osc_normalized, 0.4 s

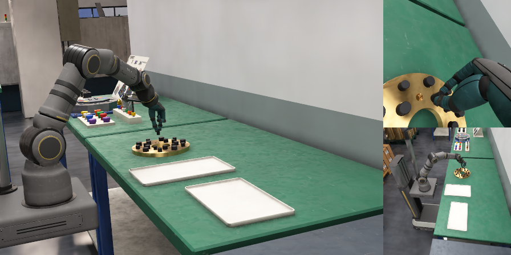R 502 322 72, 0 0 -100, 83 56 0, 2, tips 13 29 105, 13 49 106, 6 37 56. Base. Camera -62 -1412 441, 37 91 -20, 92 -38 -5

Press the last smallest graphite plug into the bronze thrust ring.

[-0.019, 0.036, -0.074, -0.004, 0.005, 0.011, 1.00, 0.000, 0.000, 0.000, 0.000, 0.000, 0.000, 0.000, 0.000, 0.000, 0.000, 0.000, 0.000]
